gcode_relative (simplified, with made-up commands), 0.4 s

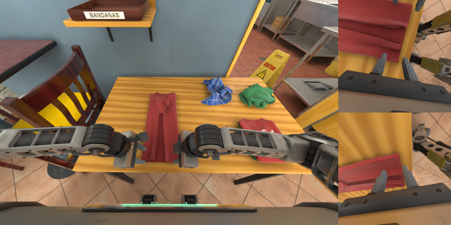R 261 -28 52, 9 34 -94, -100 2 -9, 41. L 260 108 50, 8 -34 -94, -100 -1 -8, 40. Base. Head 0 52. Camera 115 0 516, 62 0 -79, 0 -100 0

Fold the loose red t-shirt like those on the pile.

T1 G91 G1 X0.0 Y0.1 Z-20.6 A0.0 B0.0 C0.0 S40.2
T2 G91 G1 X-0.5 Y0.1 Z-20.3
